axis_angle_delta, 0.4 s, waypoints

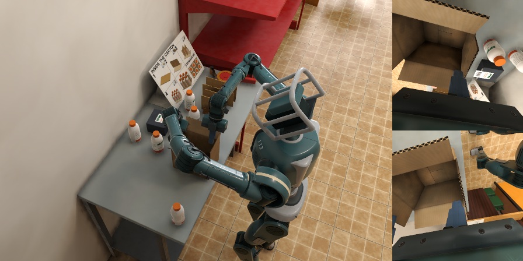R 360 -26 1103, 0 37 -93, -100 0 0, 0. L 524 -29 1104, 0 -38 -93, 100 1 0, 0. Base. Camera 15 924 2432, 26 -57 -78, -92 -39 -1

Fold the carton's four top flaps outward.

right position: -1.4 -0.1 -0.7; rotation: 1.00 0.03 -0.01 0.2
left position: 1.4 0.0 -0.9; rotation: -0.34 -0.89 0.31 0.2; gripper: 0.0
base: 0.0 0.1 0.0
